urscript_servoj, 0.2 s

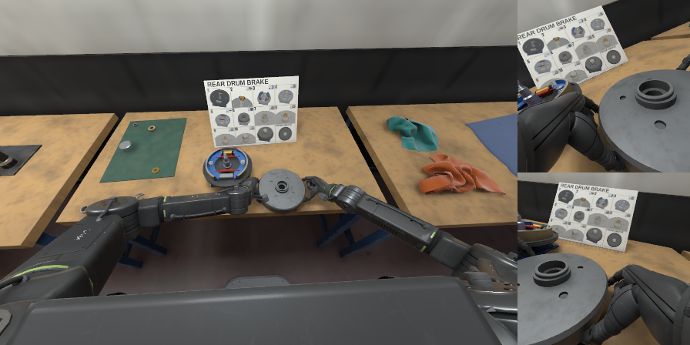R joints 11 56 -46 103 34 -20 61, 471 -207 21, 10 55 -83, 99 -5 9, 52, tips 10 -5 104, 11 84 104, 5 37 62, -8 34 56, -18 33 50. L joints 48 27 -92 100 2 -57 106, 475 -25 21, 10 -37 -92, -100 -3 -9, 52, tips 10 4 104, 11 -83 105, 5 -36 63, -8 -34 55, -18 -33 50. Torso joints 784. Base. Head -3 54. Camera 126 -5 643, 58 -3 -81, -5 -100 0
servoj([0.2003, 0.9846, -0.8046, 1.7939, 0.5872, -0.3422, 1.0729]) # right
rq_move(89) # right
set_thumb([0.010, -0.005, 0.104]) # right
set_index([0.011, 0.084, 0.104]) # right
set_middle([0.005, 0.037, 0.062]) # right
set_ring([-0.008, 0.034, 0.056]) # right
set_little([-0.018, 0.033, 0.050]) # right
servoj([0.8442, 0.4629, -1.6052, 1.7484, 0.0421, -1.0013, 1.8490]) # left
rq_move(92) # left
set_thumb([0.010, 0.004, 0.104]) # left
set_index([0.011, -0.083, 0.105]) # left
set_middle([0.005, -0.036, 0.063]) # left
set_ring([-0.008, -0.034, 0.055]) # left
set_little([-0.018, -0.033, 0.050]) # left
set_torso([0.784])
set_base([0.000, 0.000, 0.0000])
set_head([-0.0505, 0.9500])

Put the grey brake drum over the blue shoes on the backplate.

servoj([0.1189, 0.9798, -0.7492, 1.8444, 0.5278, -0.3459, 1.1103]) # right
rq_move(128) # right
set_thumb([0.013, -0.003, 0.104]) # right
set_index([0.012, 0.082, 0.105]) # right
set_ring([-0.008, 0.034, 0.055]) # right
servoj([0.8042, 0.4980, -1.5970, 1.7989, -0.0069, -0.9742, 1.8882]) # left
rq_move(95) # left
set_thumb([0.013, 0.004, 0.105]) # left
set_index([0.013, -0.083, 0.105]) # left
set_middle([0.005, -0.037, 0.063]) # left
set_little([-0.018, -0.033, 0.051]) # left
set_base([0.000, 0.000, 0.0001])
